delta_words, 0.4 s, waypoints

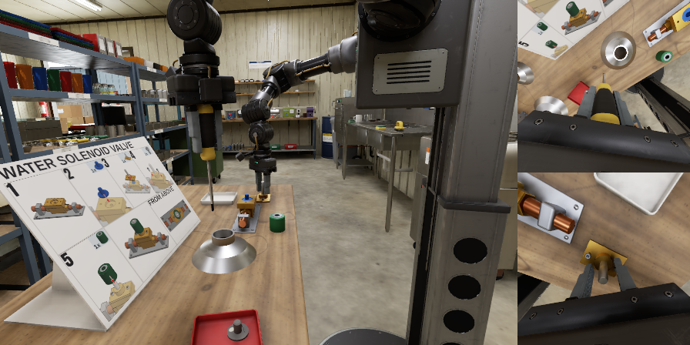R 7 298 979, 0 100 0, -58 0 82, 38. L -97 65 504, 2 100 -1, 82 -1 58, 29. Camera 336, -1 23 97, 100 3 0

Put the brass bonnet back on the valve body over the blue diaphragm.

R down 1 tipaway 0 close 38 L right 0 close 29
